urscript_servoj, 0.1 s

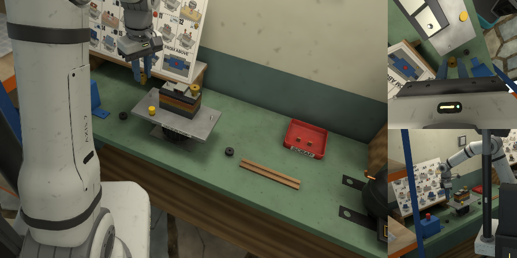R joints -80 17 105 0 57 -46, 146 479 164, 0 0 -100, -82 -58 0, 23. Torso joints 455. Base. Camera 206 -188 648, 11 68 -72, 99 -8 8
servoj([-1.3917, 0.3015, 1.8410, 0.0022, 0.9997, -0.7975])
rq_move(203)
set_torso([0.455])
set_base([0.000, 0.000, 0.0000])

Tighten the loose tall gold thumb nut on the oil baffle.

servoj([-1.3339, 0.2437, 1.8235, 0.0016, 1.0759, -1.2997])
rq_move(214)
set_base([0.000, 0.000, 0.0001])
